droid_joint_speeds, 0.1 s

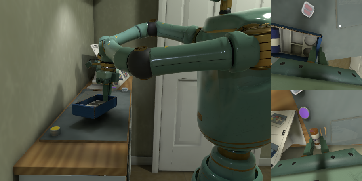R joints 119 47 -125 83 -114 77 -166, 615 -382 75, 23 -19 -96, 1 98 -19, 22. L joints 91 -5 -80 67 110 -115 84, 537 -73 71, 7 0 -100, -41 -91 -3, 9. Torso joints 253. Base. Camera 424 818 349, -1 -96 -26, -100 1 1

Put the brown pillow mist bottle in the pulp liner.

[0.00, -0.01, 0.00, -0.01, 0.00, 0.00, 0.00, 0.85, 0.01, 0.18, -0.07, 0.21, 0.07, 0.04, 0.49, 0.94, 0.000, 0.000, 0.000, 0.00]
